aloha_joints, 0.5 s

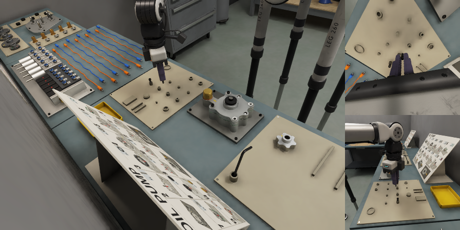R joints 69 95 -90 116 -85 88 -113, 672 -84 72, 0 0 -100, 34 94 0, 9. Torso joints 578. Base. Camera 923 521 527, -28 -65 -71, -85 51 -13
[1.206, 1.660, -1.566, 2.023, -1.485, 1.538, -1.976, 0.08, 0.578, 0.000, 0.000, 0.000]

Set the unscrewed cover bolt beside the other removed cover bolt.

[1.221, 1.619, -1.608, 1.968, -1.543, 1.517, -1.883, 0.05, 0.579, 0.000, 0.000, 0.000]
